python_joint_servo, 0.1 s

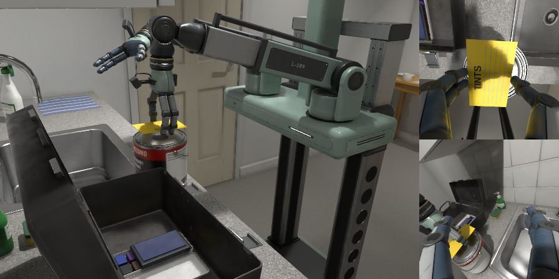R joints 16 105 5 62 -63 42, 625 -133 339, 73 61 -29, 56 -79 -25, 126, tips 0 -75 146, 12 74 147, -12 74 147. L joints -13 105 130 0 -101 102, 585 52 202, 6 -1 -100, 0 -100 1, 74, tips 0 47 145, 12 -44 147, -12 -44 147. Torso joints 703. Camera 931 858 523, -49 -78 -39, -85 52 1
right.servo_j([0.278, 1.826, 0.005, 1.086, -1.108, 0.729])
right.gripper.move(0.126)
right.move_thumb(0.000, -0.075, 0.146)
right.move_index(0.012, 0.074, 0.147)
right.move_middle(-0.012, 0.074, 0.147)
left.servo_j([-0.219, 1.834, 0.130, -0.008, -1.770, 1.787])
left.gripper.move(0.074)
left.move_thumb(0.000, 0.047, 0.145)
left.move_index(0.012, -0.044, 0.147)
left.move_middle(-0.012, -0.044, 0.147)
torso.move(0.703)

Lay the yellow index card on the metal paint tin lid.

left.servo_j([-0.245, 1.796, 0.129, -0.001, -1.767, 1.814])
left.gripper.move(0.059)
left.move_thumb(0.000, 0.044, 0.145)
left.move_index(0.012, -0.041, 0.147)
left.move_middle(-0.012, -0.041, 0.147)
